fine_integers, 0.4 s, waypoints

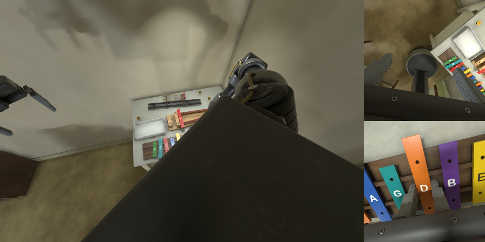R 218 -446 27, 0 0 -100, -57 -82 0, 25. L 590 102 503, 0 0 -100, 0 -100 0, 110. Base. Head -49 57. Camera 96 -53 818, 36 -41 -84, -75 -66 0
21753,-44575,2697,-29971,9327,-50,2476,58975,10194,50329,-31413,2,5,11000,0,0,0,-8508,10006

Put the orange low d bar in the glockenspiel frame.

21755,-44597,2977,-29979,9329,-55,45,58965,10197,50332,-31416,2,1,11000,0,0,1,-8489,10008
